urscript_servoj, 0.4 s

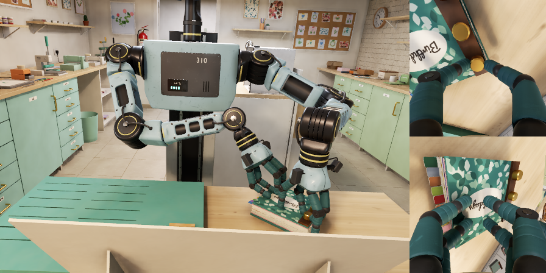R joints 44 -10 -75 88 20 -71 33, 392 249 59, 39 52 -76, 46 60 65, 14, tips 19 -15 131, 19 15 131, -19 15 131, -19 -15 131. L joints 56 51 -56 92 -111 96 58, 505 288 60, 0 0 -100, 91 42 0, 16, tips 18 15 132, 19 -17 132, -19 -56 131, -19 56 131. Torso joints 684. Base. Camera 1062 40 441, -94 2 -33, 0 100 4
servoj([0.7597, -0.1783, -1.3168, 1.5331, 0.3460, -1.2408, 0.5728]) # right
rq_move(223) # right
set_thumb([0.019, -0.015, 0.131]) # right
set_index([0.019, 0.015, 0.131]) # right
set_middle([-0.019, 0.015, 0.131]) # right
set_ring([-0.019, -0.015, 0.131]) # right
servoj([0.9759, 0.8912, -0.9855, 1.6085, -1.9311, 1.6756, 1.0181]) # left
rq_move(219) # left
set_thumb([0.018, 0.015, 0.132]) # left
set_index([0.019, -0.017, 0.132]) # left
set_middle([-0.019, -0.056, 0.131]) # left
set_ring([-0.019, 0.056, 0.131]) # left
set_torso([0.684])
set_base([0.000, 0.000, 0.0000])

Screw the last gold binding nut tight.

servoj([0.7522, -0.1777, -1.3270, 1.5129, 0.3429, -1.2304, 0.5729]) # right
rq_move(178) # right
set_thumb([0.020, -0.034, 0.135]) # right
set_middle([-0.019, 0.014, 0.131]) # right
set_ring([-0.019, -0.035, 0.135]) # right
servoj([0.9945, 0.9455, -1.0380, 1.6732, -1.8898, 1.6440, 0.2936]) # left
rq_move(254) # left
set_thumb([0.018, 0.012, 0.131]) # left
set_index([0.019, -0.010, 0.130]) # left
set_torso([0.683])
set_base([0.000, 0.000, 0.0002])
